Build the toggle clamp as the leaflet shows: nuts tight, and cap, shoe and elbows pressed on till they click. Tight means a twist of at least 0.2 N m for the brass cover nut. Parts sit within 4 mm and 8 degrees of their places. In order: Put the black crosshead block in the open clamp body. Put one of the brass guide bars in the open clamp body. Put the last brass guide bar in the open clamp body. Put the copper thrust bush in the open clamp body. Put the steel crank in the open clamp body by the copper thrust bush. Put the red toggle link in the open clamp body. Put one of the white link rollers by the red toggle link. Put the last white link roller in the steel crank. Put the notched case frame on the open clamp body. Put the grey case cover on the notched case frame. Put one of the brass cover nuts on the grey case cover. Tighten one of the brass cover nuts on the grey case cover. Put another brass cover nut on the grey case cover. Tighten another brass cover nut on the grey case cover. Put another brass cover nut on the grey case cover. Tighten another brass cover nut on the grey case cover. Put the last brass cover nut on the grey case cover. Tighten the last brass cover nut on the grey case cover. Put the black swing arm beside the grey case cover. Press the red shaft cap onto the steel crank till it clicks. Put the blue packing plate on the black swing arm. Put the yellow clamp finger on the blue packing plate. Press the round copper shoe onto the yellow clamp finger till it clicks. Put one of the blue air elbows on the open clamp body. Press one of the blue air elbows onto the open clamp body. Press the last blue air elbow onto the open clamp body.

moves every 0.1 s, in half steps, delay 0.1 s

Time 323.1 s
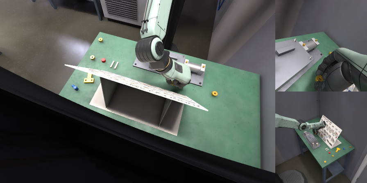C566 R541635321503600501600497492014t520540648i531573650m507572649r486551568e527543394

R504480508500488500500
R506474512500482500500
R508468513500478500500
R508468516500478500500
R508470516501476498500
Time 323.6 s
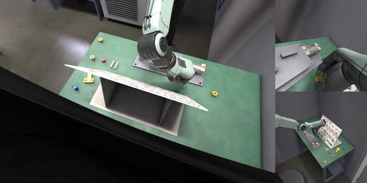C566 R542629323502600500600498506014t519540648i531572650m507572650r486552567e528545396

R510474517501476498500
R513478520502474501500
R514484525502472501500
R515488524500470500500
R513492522501472498500
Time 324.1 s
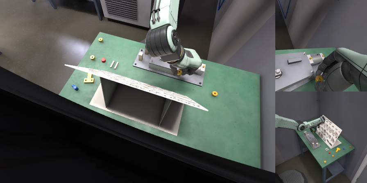C566 R545622329502600501595498530014t519540648i531572650m507572650r486552567e531547397

R512496521503472500500
R508500519502472501500
R508504516502474501500
R508504513500478500500
R506504509500482500500
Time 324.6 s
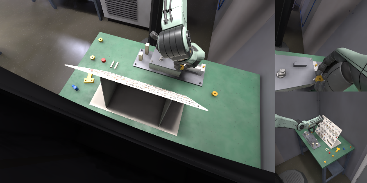C566 R548622334502600502585498553014t519540648i531572650m507572650r486552567e535545395

R502504507502488501500
hold
hold
hold
hold
hold
